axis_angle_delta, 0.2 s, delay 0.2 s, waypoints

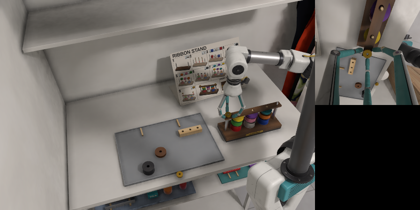R 472 -161 146, 0 0 -100, -88 47 0, 36, tips 0 -24 199, 21 12 200, -21 12 200. Base. Camera -201 530 1133, 65 -31 -70, -49 -87 -7

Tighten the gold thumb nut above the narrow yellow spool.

position: 0.0 0.0 0.0; rotation: 0.00 0.00 1.00 56.6; gripper: 3.7; thumb: 0.0 -0.1 0.0; index: 0.0 0.0 0.0; middle: 0.0 0.0 0.0
base: 0.0 0.0 0.0
